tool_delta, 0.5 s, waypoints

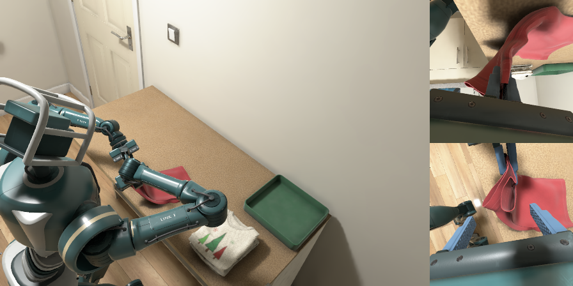R -224 952 796, -11 86 50, 80 -23 55, 98. L -235 995 884, 56 62 -55, 79 -23 56, 7. Base. Camera 1097, 6 67 74, 100 -9 0

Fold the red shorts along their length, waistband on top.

R500497549500500500500 L500500500500500500499 B500500500
